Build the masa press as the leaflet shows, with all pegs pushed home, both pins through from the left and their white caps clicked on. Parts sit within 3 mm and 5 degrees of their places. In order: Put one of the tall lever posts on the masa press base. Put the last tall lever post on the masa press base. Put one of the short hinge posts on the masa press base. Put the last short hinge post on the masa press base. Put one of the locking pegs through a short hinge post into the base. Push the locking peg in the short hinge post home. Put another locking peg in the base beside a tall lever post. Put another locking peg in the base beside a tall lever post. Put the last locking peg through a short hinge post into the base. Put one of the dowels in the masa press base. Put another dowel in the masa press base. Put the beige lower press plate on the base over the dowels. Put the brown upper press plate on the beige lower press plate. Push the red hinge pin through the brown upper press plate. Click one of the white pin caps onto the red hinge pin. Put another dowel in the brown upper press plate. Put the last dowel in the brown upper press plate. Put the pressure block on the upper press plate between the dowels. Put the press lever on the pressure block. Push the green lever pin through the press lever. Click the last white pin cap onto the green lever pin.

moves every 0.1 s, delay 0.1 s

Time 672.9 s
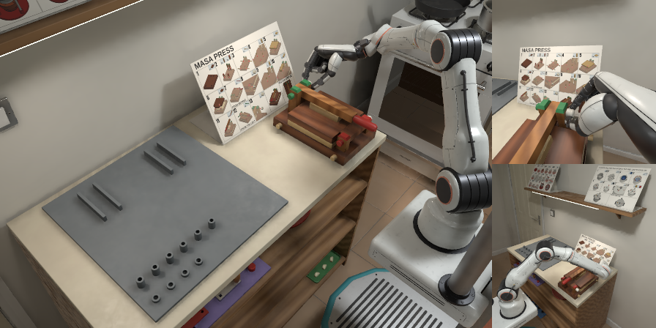C545 R561733592448576462429486569008t522545676i522585678m509564589r485561579l469560572e636648505

Rt500498500i499502500
Rt500496500i499504500
Rt500497500m500500501r500500501l500500501
Rt499500500i500503500m500500503r500499502l500499502
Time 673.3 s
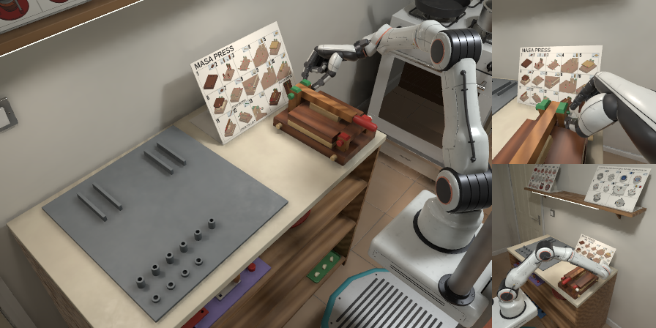C545 R561733592448576462429486569014t523542676i522589678m509564589r485561579l469560572e636648505

Rm500498510r500497509l501497507
Rt499501500m500499506r500498506l502495507
Rm499499509l501498507
Rm499500508r501498505l500501504
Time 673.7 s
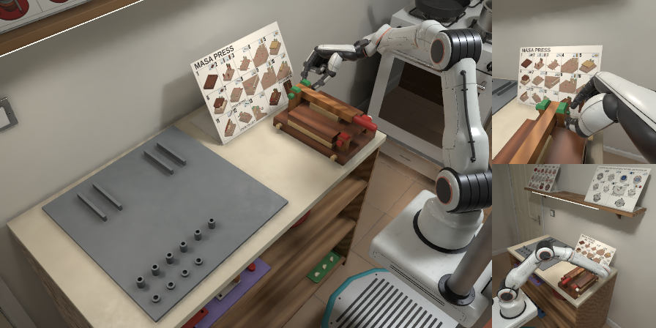C545 R561733592448576462429486569013t522543676i522591679m509562597r485558587l470555580e636648505

Rl500501504
hold
Rm500500502r500500502
Rr499501502l501499501
R503496500
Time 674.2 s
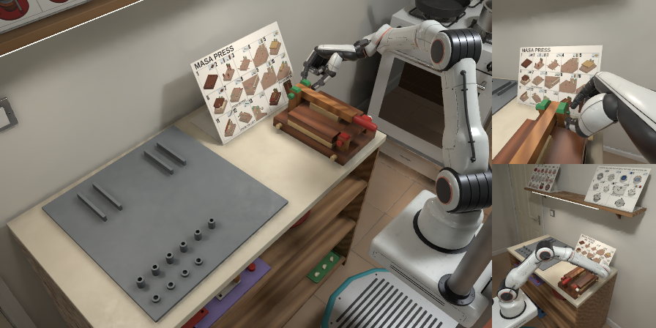C545 R561733592448576462429486569012t522543676i522591679m509562605r486556592l470556584e636648505

R507490503
R511483506500501500500
R516478508500502499500
R518478508501505496500r500500501
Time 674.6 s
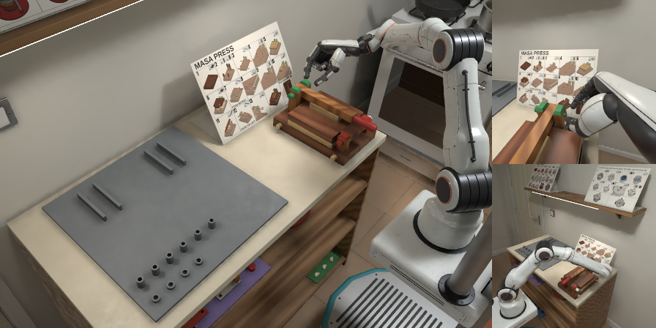C545 R565727594447576463431486571012t522543676i522591679m509562605r486557593l470555585e638646504

R517481507502508492500
R516485504502511490500
R515487502503513488500
R515487501503513487500
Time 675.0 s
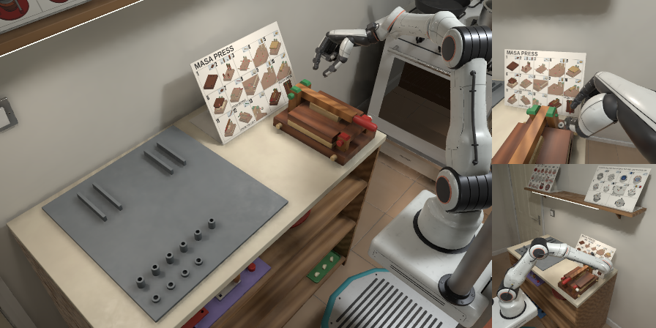C545 R573720598453584473441493580012t522543676i522591679m509562605r486557594l470555585e639640495

R514487500503513487500
R514488501503513487500
R514489502503513487500
R513490503503513488500
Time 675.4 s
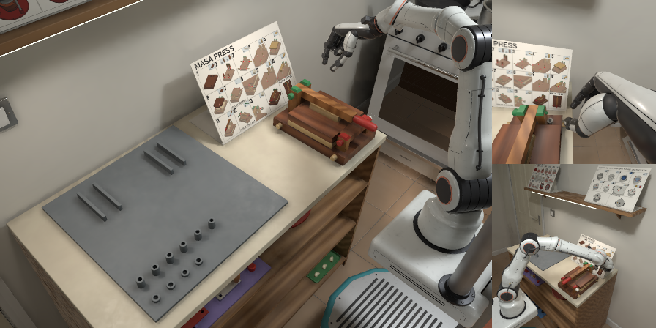C545 R580716599464592484457499590012t522543676i522591679m509562605r486557594l470555585e639634484

R511490502503514489500
R509492500502515491500
R506494498501516492500
R505495498501517493500
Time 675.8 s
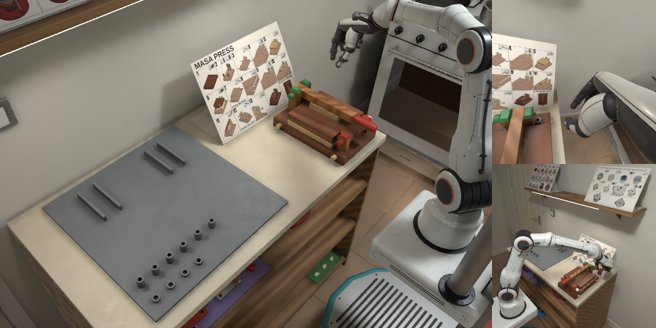C545 R584713601474596493479502598012t522543676i522591679m509562605r486557594l470555585e638631476

R504496499501517494500
R504497499500517494500
R504497499500517494500
R504497499501516494500
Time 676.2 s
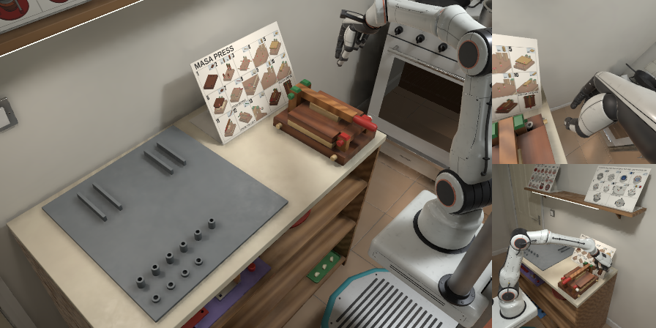C545 R586712601480598499505502600012t522543676i522591679m509562605r486557594l470555585e636629473

R505497499500515494500
R504498499500513494500
R503499499500509496500
R501499499500506497500
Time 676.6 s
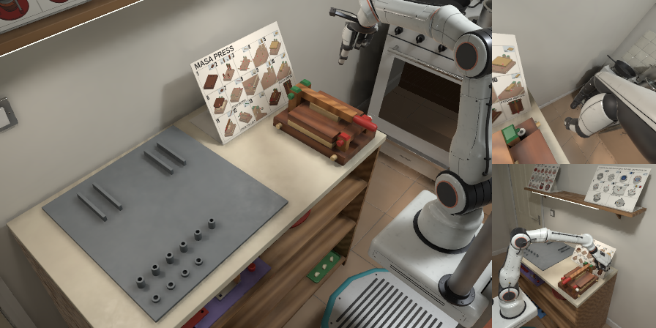C545 R588711601486599503524501597012t522543676i522591679m509562605r486557594l470555585e634630472

hold
R500500499
R501500499
hold
hold
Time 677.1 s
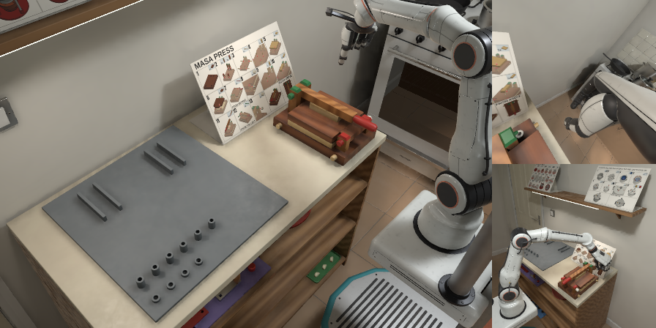C545 R588711601488599503526500597012t522543676i522591679m509562605r486557594l470555585e634630473

hold
R501499499
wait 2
R497503502500502499500t500495500i500505499
R493508506499505497500t500489500i500511499
R486515510497509495500t500485500i499516500
R481519512497511493500t500483500i499517500
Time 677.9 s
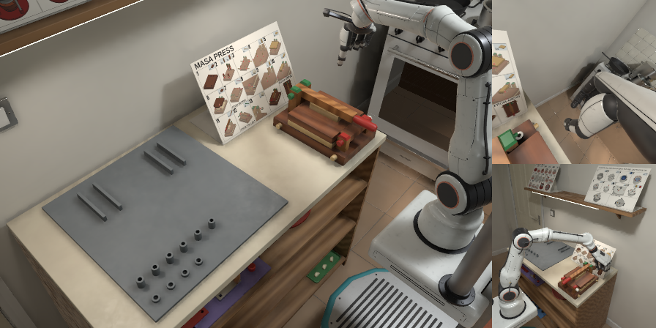C545 R586714603491600502531501595024t521535676i522598678m509562605r486557594l470555585e630632478

R478522514497512491500t500483500i499517500
R477524514497513491500t500482500i500517500
R481529512497510493500t500482500i500517500
R487534508498506496500t500482500i500516500
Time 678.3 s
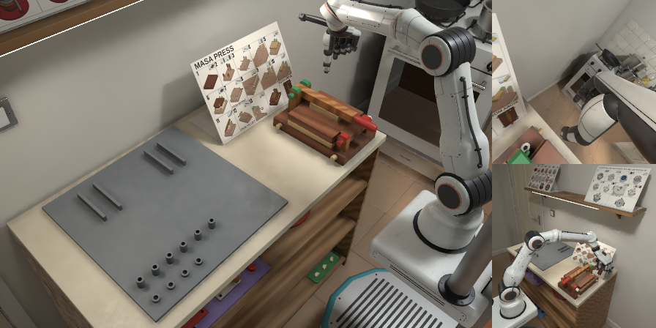C545 R577724609502600498548501588057t521513677i521621678m509562605r486557594l470555585e617644493

R495535503500503498500t500483500i500516500
R500533500t501489501i501512501
R501527499t500489499i500507500
R501519500i500506499
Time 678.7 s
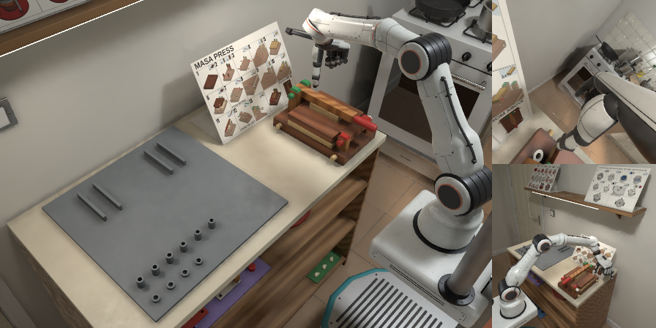C545 R575739611506600496552500586088t522492677i522641678m509562605r486557594l470555585e613648497

R500509499
R501502499
hold
hold
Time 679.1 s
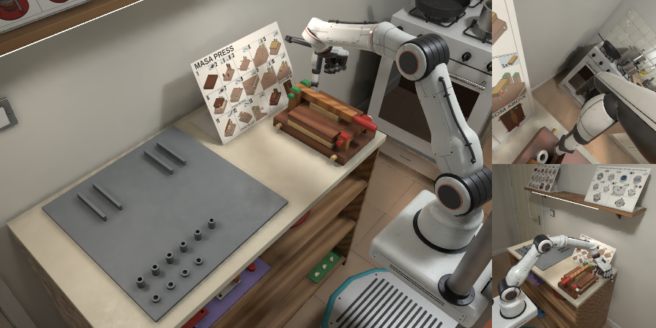C545 R575742611505600497552500586095t521487676i521646677m509562605r486557594l470555585e613649498

R500502500
R500506501
R500511501
R501512500
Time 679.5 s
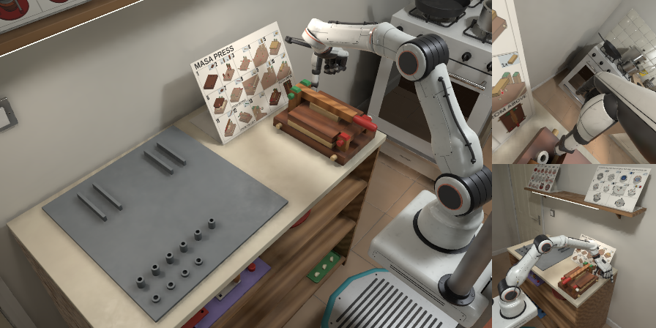C545 R575745611505600497552500586096t521487676i521646677m509562605r486557594l470555585e612650499

R501511499
R500509498
R499505498
R499503497
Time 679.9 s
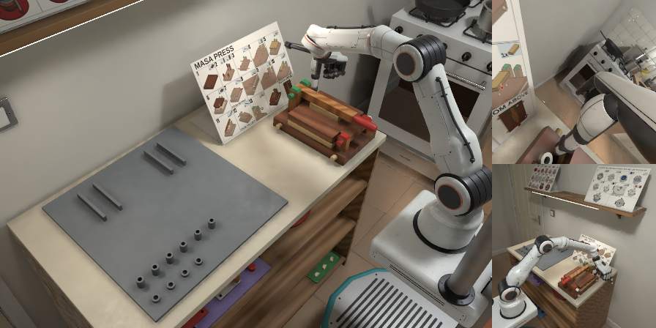C545 R575750611505600497552500586096t521487676i521646677m509562605r486557594l470555585e612651499

R499501497
R498500497
R497498497
R497498497
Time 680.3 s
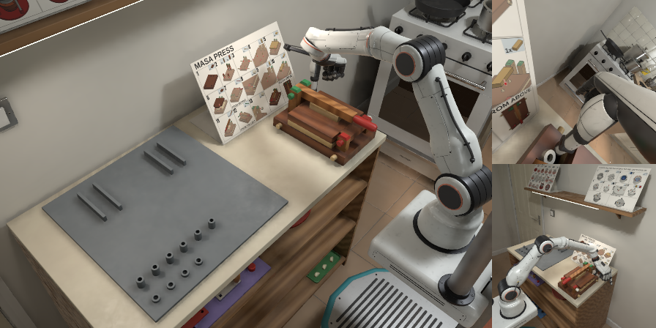C545 R574750610505600497552500586096t521487676i521646677m509562605r486557594l470555585e611650499

hold
hold
hold
R499499499
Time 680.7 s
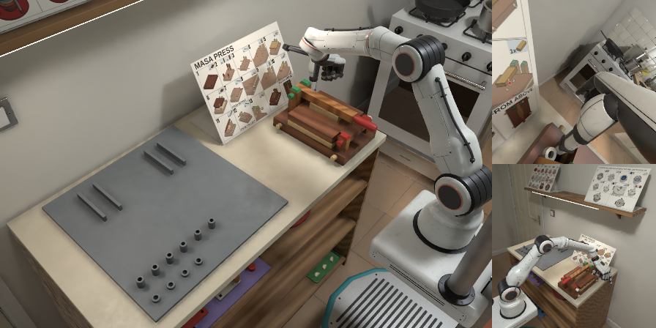C545 R573750610505600497552500586095t521487676i521646677m509562605r486557594l470555585e611650499

R498499499
R497499499
R497499498
R497499498
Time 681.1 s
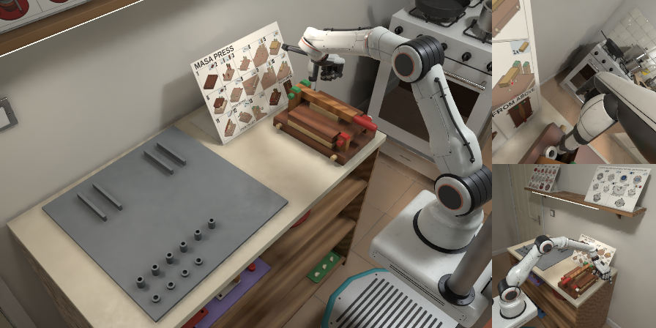C545 R572750610505600497551500586094t519489676i521646677m509562605r486557594l470555585e611651499

R497500498
R497500498t503497499
R497500497t504496499
Rt505494499
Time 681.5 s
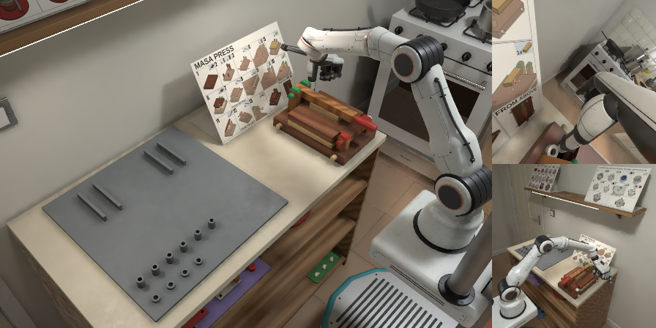C545 R572750609505600497551500586091t519491676i521646677m509562605r486557594l470555585e610651499

R498500498t505493498
Rt503496499
Rt499501500
Rt498502501
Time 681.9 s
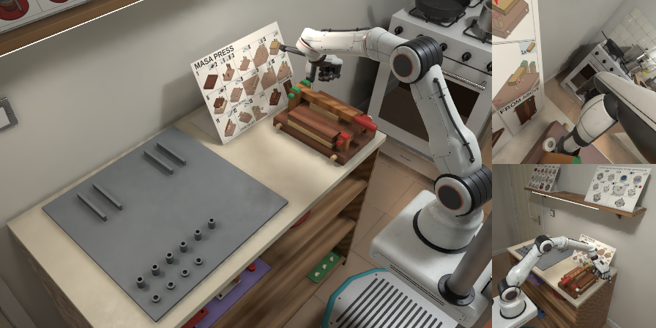C545 R571750609505600497552500586098t523485675i521646677m509562605r486557594l470555585e610651499

hold
hold
R502499500
hold
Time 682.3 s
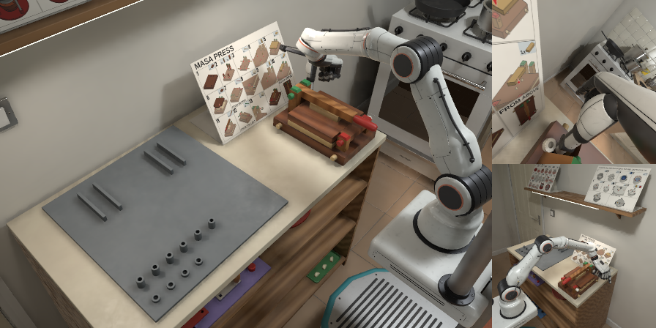C545 R571750609505600497552500586096t522487676i521646677m509562605r486557594l470555585e610651499

hold
hold
R503498500
R505497502
R507496504
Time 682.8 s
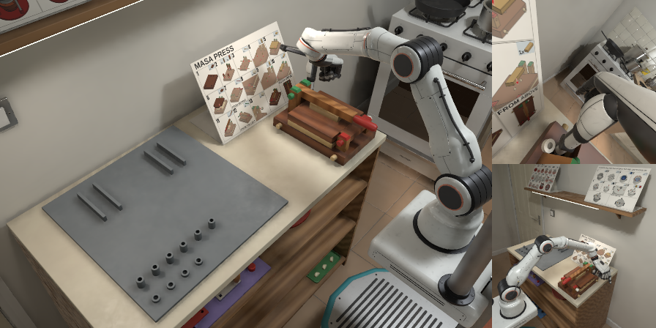C545 R572750609505600497552500586096t522487676i521646677m509562605r486557594l470555585e611651499

R508494505
R506490503
R504484502
R503476502
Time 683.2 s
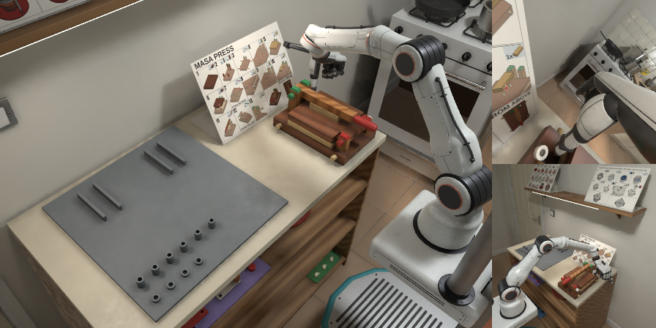C545 R574747611505600497552500586096t522487676i521646677m509562605r486557594l470555585e612650499

R503469503
R501462502
R499459500
R497458498
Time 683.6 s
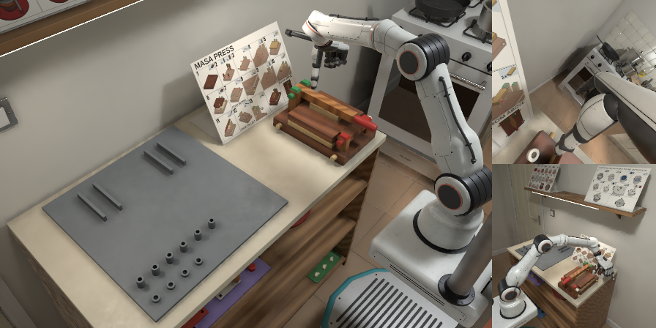C545 R575733612505600497552500586096t521487676i521646677m509562605r486557594l470555585e614648497

R496461496
R491470488501502500500
R485480480502503499500
R480489472502504499500
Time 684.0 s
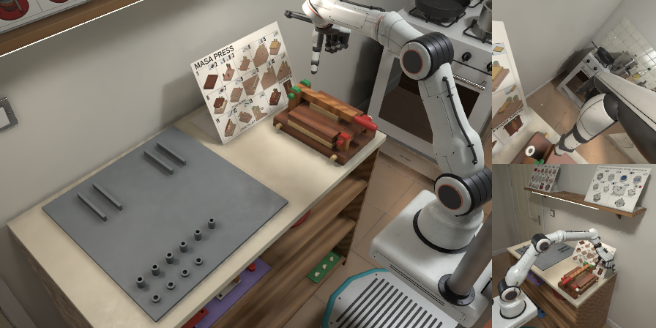C545 R572718609505600498553499585096t522487676i521646677m509562605r486557594l470555585e613645493

R477495469503505499500
R474497467503505499500
R473497468503505499500
R474496467503506499500
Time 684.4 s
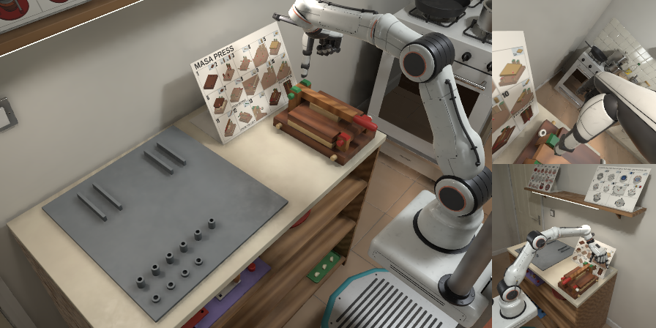C545 R561716596506600503559494580096t522487676i521646677m509562605r486557594l470555585e610643486

R475497466503506499500
R479505471502504499500
R485516479500502500500
R492527488499501500500
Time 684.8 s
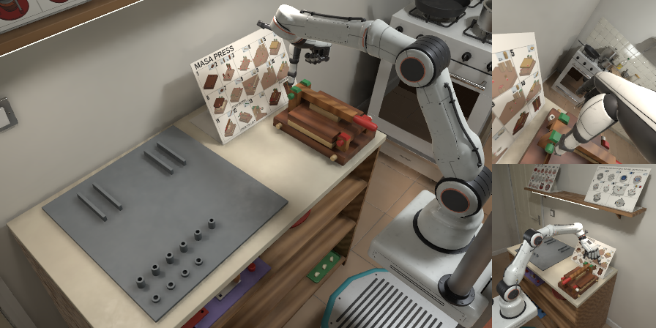C545 R551716584507599507565490576096t522487676i521646677m509562605r486557594l470555585e606642482

R497531495
R500526499
R502517500
R503508500
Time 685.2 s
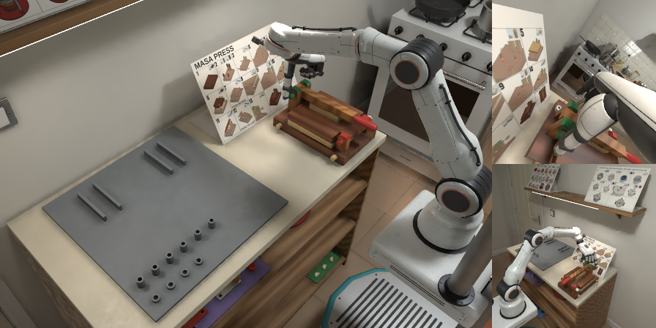C545 R549728582508599507565490575096t522487676i521646677m509562605r486557594l470555585e604644483

hold
hold
hold
R502500501
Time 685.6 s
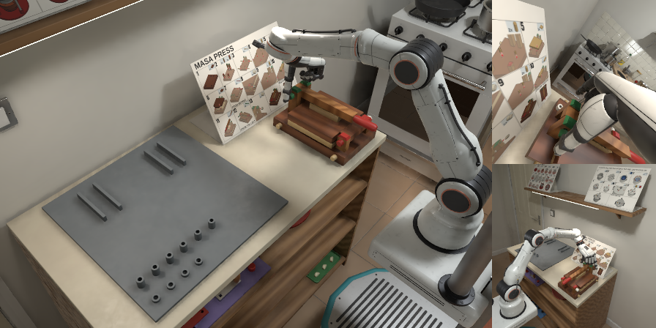C545 R550729582507600507565490575096t522487676i521646677m509562605r486557594l470555585e604644483

R504501502
R504500503
R504499503
R504499503
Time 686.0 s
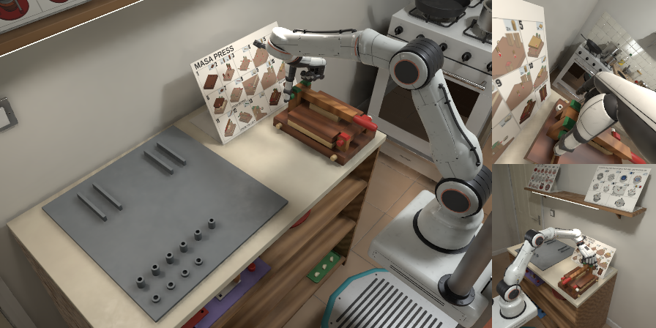C545 R551730583507600506565490575096t522487676i521646677m509562605r486557594l470555585e604644483

R504500502
R503499501
R502499501
R502499501
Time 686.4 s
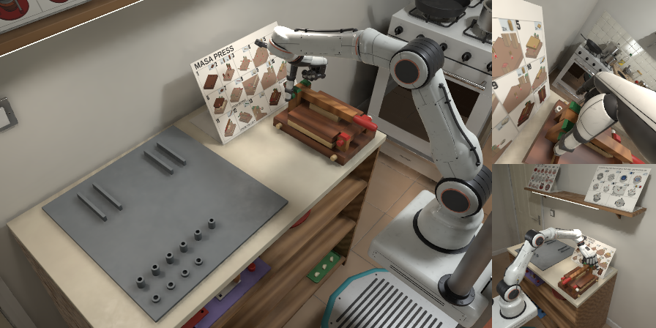C545 R552730584507600506565490575096t521487676i521646677m509562605r486557594l470555585e605644484

R502499501
hold
hold
Rt500501500
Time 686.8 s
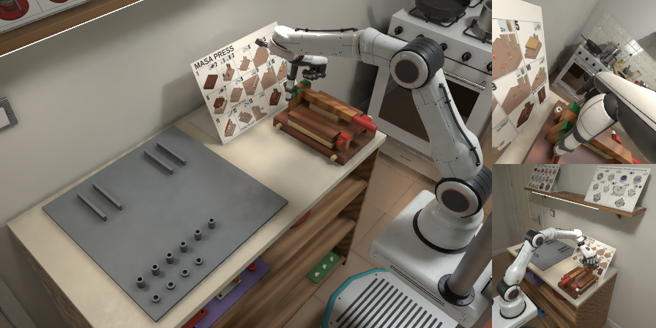C545 R552730584507600506565490575096t521486676i521646677m509562605r486557594l470555585e605644484

hold
hold
R501499499
R500499498
hold
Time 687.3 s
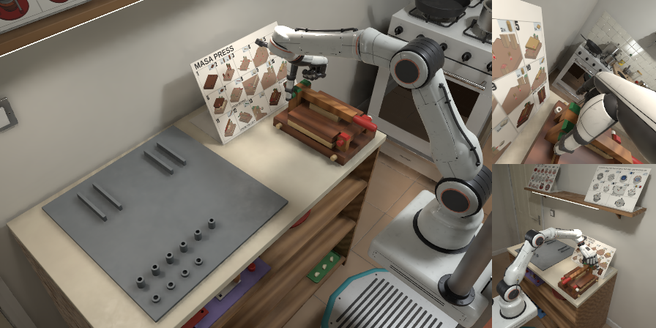C545 R552730584507600506565490575095t522487676i521646677m509562605r486557594l470555585e605644484

R500499499
R500499499
R499499498
R499496496
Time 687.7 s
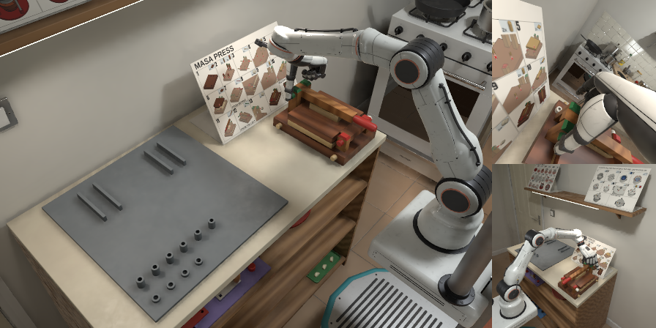C545 R552730584507600506565490575095t522487676i521646677m509562605r486557594l470555585e604644484

R498493495
R498484496
R499476498
R501470500
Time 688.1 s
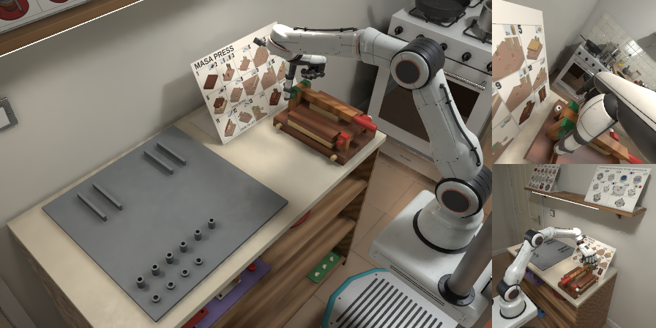C545 R550725582507600507565490575095t522487676i521646677m509562605r486557594l470555585e605643482

R503471500
R502480500
hold
R501500500
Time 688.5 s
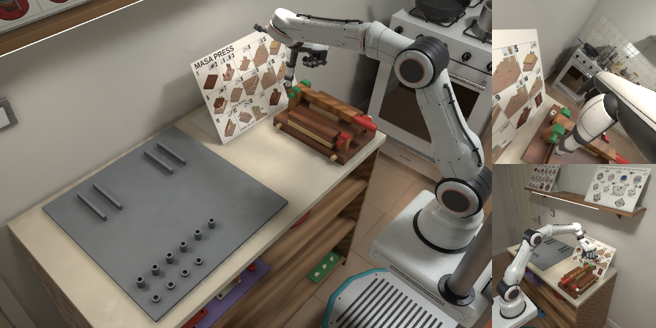C545 R551715582507600507565490575095t522487676i521646677m509562605r486557594l470555585e606642481

hold
R502499500t500506501i500497501
R502499500500498500500t500511501i500492501
R502498501499494501500t500514501i500488501
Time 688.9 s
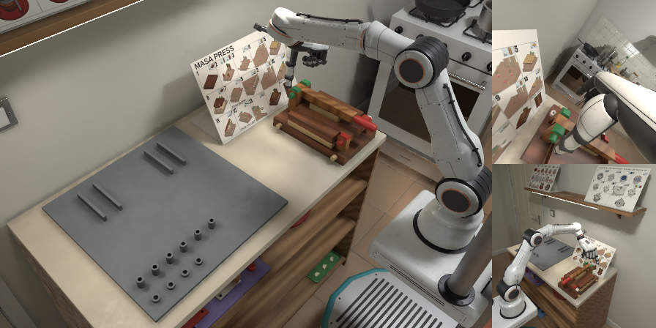C545 R551716583507600507565490576090t522491677i521644678m509562605r486557594l470555585e606642481

R504497501498490501500t500511500i500489500
R506496500497487501500t500510500i500490500
R507496500496485502500t500510500i500490500
R507495501496484502500t500510500i500490500
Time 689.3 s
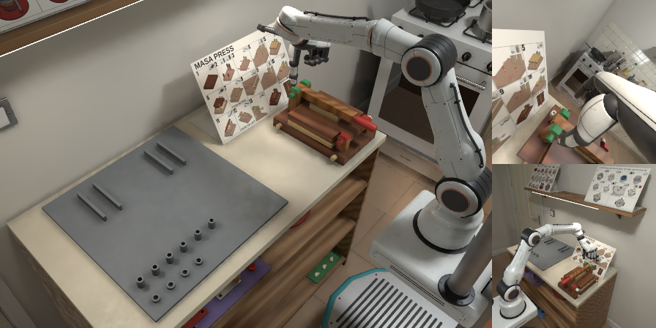C545 R552715583506600504552494585067t522506677i521628678m509562605r486557594l470555585e612638478

R507495501497484502500t500509500i500490500
R507495501497483502500t500509500i500490500
R507495501496483502500t500509500i500490500
R507495501496483502500t500509500i500489500
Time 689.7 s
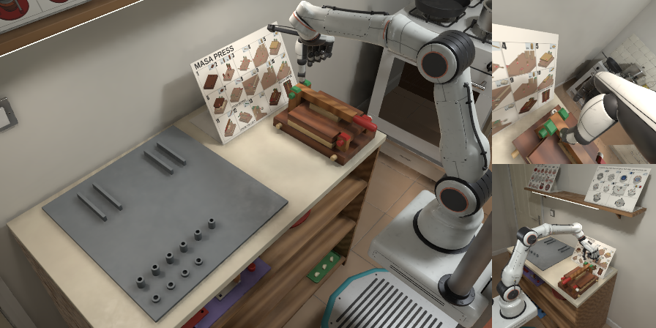C545 R555713583504600499529500596049t522518677i521615678m509562605r486557594l470555585e619634475

R507496501496484502500t500509500i500488500
R507496501496484502500t500510500i500487500
R507496501496484503500t500510500i500486500
R506495502497484503500t500511499i500493499
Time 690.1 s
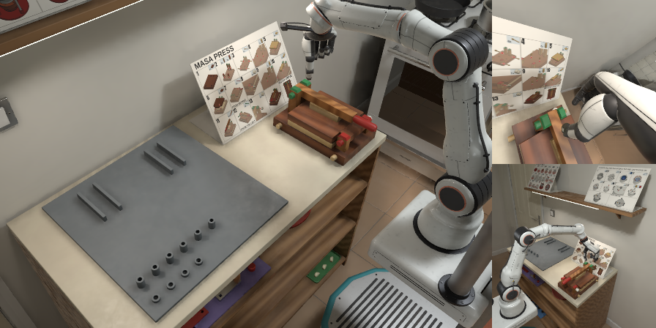C545 R557712584503600493504507600029t522530677i522600679m509562605r486557594l470555585e624632474

R505496503497484502500t500506499i500497499
R504497503498483502500t500507498i501491498m500500499r500501498l500500499
R504498505498483503500t499499500i499499500m500499500r500501500l500501500
R504499506499484503500t499501501i499499501m500500501
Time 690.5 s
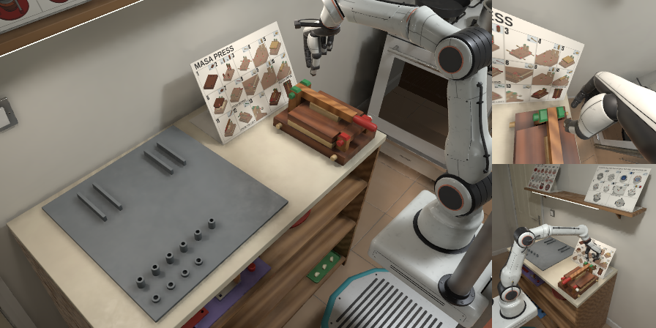C545 R559711585503599489478511597014t522540676i522590677m509562605r486557593l470555584e627632476

R504500506499484503500t499501501i499502501m500500501r500500501l500500501
R503500505499483503500t500501500i500498500
R503499506499483503500t501512497i502487496m500500497r500500497l501500498
R503499506499483504500t500502500i500499500m499500500r500499500l501500500
